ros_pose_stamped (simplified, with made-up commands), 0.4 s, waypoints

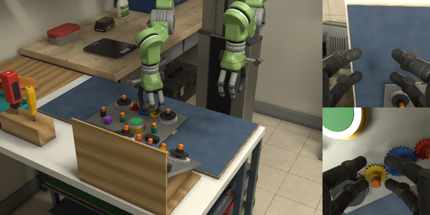R 514 58 54, 0 0 -100, -38 -92 0, 23, tips 18 -20 146, 18 19 147, -18 20 146, -18 -20 146. L 386 305 154, 0 0 -100, 99 12 0, 40, tips 19 28 147, 18 -28 147, -18 -28 146, -18 28 146. Base. Camera 1470 883 793, -67 -54 -50, -63 78 -1
right_pose: {position: {x: 0.5143, y: 0.0584, z: 0.0542}, orientation: {x: 0.981, y: -0.194, z: 0.001, w: 0.001}}
right_gripper: {position: 0.0226}
right_thumb: {thumb_x: 0.0184, thumb_y: -0.0198, thumb_z: 0.1463}
right_index: {index_x: 0.0184, index_y: 0.0188, index_z: 0.1467}
right_middle: {middle_x: -0.0184, middle_y: 0.0198, middle_z: 0.1463}
right_ring: {ring_x: -0.0184, ring_y: -0.0198, ring_z: 0.1464}
left_pose: {position: {x: 0.3858, y: 0.3049, z: 0.1536}, orientation: {x: -0.665, y: -0.747, z: 0.001, w: 0.001}}
left_gripper: {position: 0.0395}
left_thumb: {thumb_x: 0.0187, thumb_y: 0.0278, thumb_z: 0.1468}
left_index: {index_x: 0.0184, index_y: -0.0277, index_z: 0.1466}
left_middle: {middle_x: -0.0184, middle_y: -0.0280, middle_z: 0.1464}
left_ring: {ring_x: -0.0184, ring_y: 0.0281, ring_z: 0.1464}
base: {forward: 0.0000, left: 0.0000, turn_left: 0.000}

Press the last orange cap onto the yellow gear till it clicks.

right_pose: {position: {x: 0.5143, y: 0.0579, z: 0.0589}, orientation: {x: 0.981, y: -0.194, z: 0.001, w: 0.001}}
right_gripper: {position: 0.0240}
right_thumb: {thumb_x: 0.0184, thumb_y: -0.0203, thumb_z: 0.1463}
right_index: {index_x: 0.0184, index_y: 0.0199, index_z: 0.1469}
right_middle: {middle_x: -0.0184, middle_y: 0.0202, middle_z: 0.1466}
right_ring: {ring_x: -0.0184, ring_y: -0.0208, ring_z: 0.1464}
left_pose: {position: {x: 0.3859, y: 0.3050, z: 0.1536}, orientation: {x: -0.665, y: -0.747, z: 0.000, w: 0.002}}
left_gripper: {position: 0.0401}
left_thumb: {thumb_x: 0.0187, thumb_y: 0.0279, thumb_z: 0.1468}
left_index: {index_x: 0.0184, index_y: -0.0283, index_z: 0.1464}
left_middle: {middle_x: -0.0184, middle_y: -0.0286, middle_z: 0.1467}
left_ring: {ring_x: -0.0184, ring_y: 0.0282, ring_z: 0.1463}
